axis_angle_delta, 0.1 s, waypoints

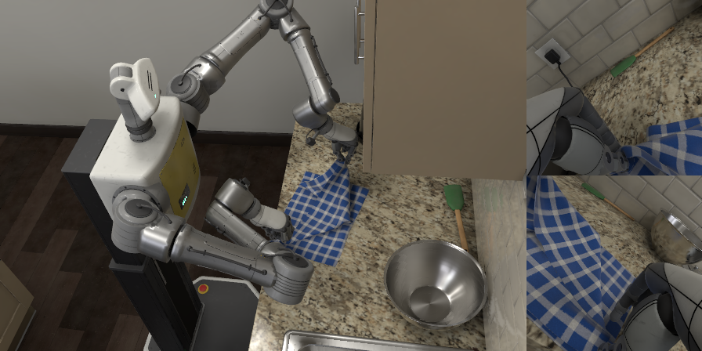R 363 24 42, 2 0 -100, 100 -6 2, 17, tips 15 27 134, 16 74 135, 7 47 81, -11 43 71. L 543 294 110, 0 0 -100, -99 -13 0, 0, tips 17 -40 136, 18 -56 136, 7 -48 68, -11 -47 60. Camera 660 -923 1409, -21 64 -74, 98 18 -13

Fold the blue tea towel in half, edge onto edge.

right position: 0.1 -0.1 -2.4; rotation: 0.89 -0.45 -0.01 0.2; gripper: 1.7; thumb: 0.0 0.1 0.0; index: 0.0 0.0 0.0; middle: 0.0 0.1 0.0; ring: 0.0 0.0 0.0
left position: 0.0 0.0 0.0; rotation: -0.12 0.96 0.25 0.3; gripper: 0.0; thumb: 0.2 -1.4 -0.4; index: 0.2 1.2 -0.4; middle: 0.0 0.1 0.1; ring: 0.0 0.1 0.1
